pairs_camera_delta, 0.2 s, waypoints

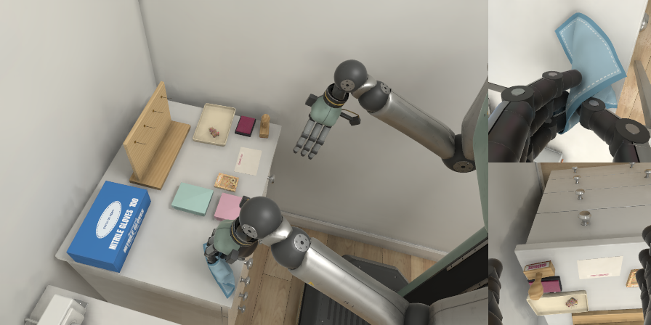R 189 -88 1045, -28 51 82, -26 78 -57, 126, tips 0 -75 145, 23 74 147, 0 74 147, -23 74 147. L -55 211 836, -36 48 80, 90 41 16, 0, tips 0 9 146, 23 1 146, 0 -7 149, -23 -1 146. Camera 1714, 4 -59 -81

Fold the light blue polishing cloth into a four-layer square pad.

R: position x=+0 y=+0 z=+0 | L: position x=-15 y=-22 z=-17 rotation rx=-1.3 ry=+4.0 rz=-2.9 thumb thumb_x=+0 thumb_y=-6 thumb_z=-3 index index_x=+0 index_y=+0 index_z=+0 middle middle_x=+0 middle_y=+8 middle_z=-3 ring ring_x=+0 ring_y=+0 ring_z=+0
